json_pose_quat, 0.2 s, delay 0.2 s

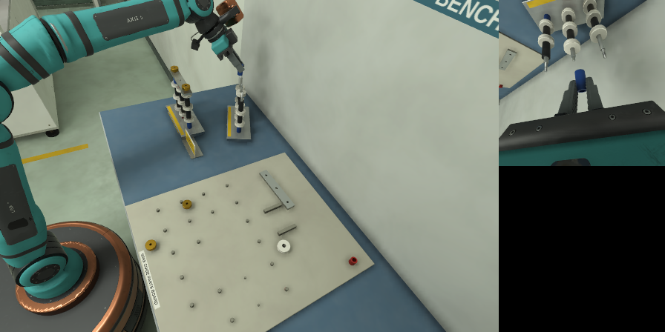R 854 -30 246, 49 -39 -78, 62 79 -1, 16. Base. Camera 304 -654 701, 48 45 -75, 76 -64 10
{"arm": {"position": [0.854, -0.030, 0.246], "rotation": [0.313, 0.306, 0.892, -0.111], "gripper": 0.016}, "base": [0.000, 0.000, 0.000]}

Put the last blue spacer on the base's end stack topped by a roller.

{"arm": {"position": [0.892, 0.005, 0.236], "rotation": [0.315, 0.305, 0.892, -0.110], "gripper": 0.000}}
